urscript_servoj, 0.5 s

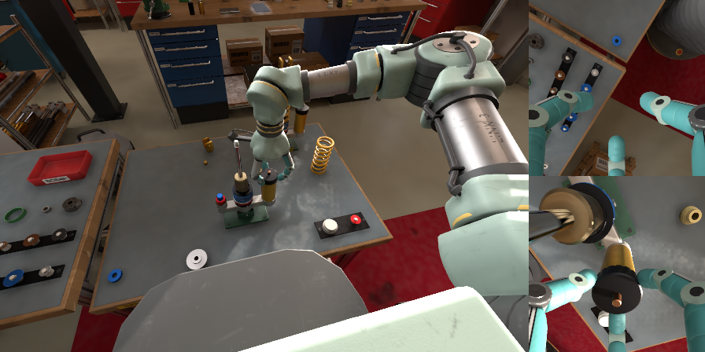R joints 100 29 -107 105 -111 92 -79, 473 -119 907, -3 0 -100, 57 -82 -1, 45, tips 0 -30 148, 27 15 147, -26 15 147. L joints 145 71 -113 118 -113 137 -124, 333 379 1130, 0 0 -100, -49 -87 0, 52, tips 0 34 147, 29 -17 147, -29 -17 146. Torso joints 328. Base. Head -13 50. Camera 100 -16 1362, 62 -15 -77, -23 -97 0
servoj([1.7463, 0.5121, -1.8595, 1.8281, -1.9294, 1.6081, -1.3817]) # right
rq_move(174) # right
set_thumb([0.000, -0.030, 0.148]) # right
set_index([0.027, 0.015, 0.147]) # right
set_middle([-0.026, 0.015, 0.147]) # right
servoj([2.5331, 1.2370, -1.9782, 2.0508, -1.9741, 2.3960, -2.1648]) # left
rq_move(162) # left
set_thumb([0.000, 0.034, 0.147]) # left
set_index([0.029, -0.017, 0.147]) # left
set_middle([-0.029, -0.017, 0.146]) # left
set_torso([0.328])
set_base([0.000, 0.000, 0.0000])
set_head([-0.2310, 0.8716])

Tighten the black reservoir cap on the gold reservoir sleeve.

servoj([1.6664, 0.5250, -1.7405, 1.8233, -2.0369, 1.7385, -0.3046]) # right
rq_move(204) # right
set_thumb([0.000, -0.018, 0.141]) # right
set_index([0.011, 0.006, 0.140]) # right
set_middle([-0.011, 0.006, 0.140]) # right
servoj([2.5361, 1.2343, -1.9785, 2.0472, -1.9741, 2.3998, -2.1682]) # left
rq_move(163) # left
set_torso([0.327])
set_base([0.000, 0.000, 0.0002])
